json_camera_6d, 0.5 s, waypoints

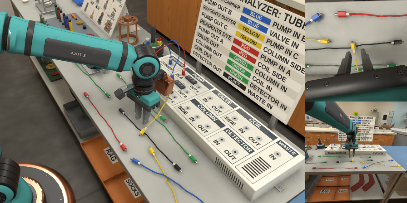R -37 57 1015, -5 79 61, -70 -47 54, 25. Camera 769, 0 -76 -65
{"arm": {"position": [-0.037, 0.057, 1.015], "rotation": [-0.714, 0.399, -0.575, -0.698, -0.470, 0.540], "gripper": 0.025}}

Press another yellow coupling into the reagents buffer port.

{"arm": {"position": [-0.032, 0.099, 1.036], "rotation": [-0.710, 0.396, -0.582, -0.702, -0.464, 0.540], "gripper": 0.025}}
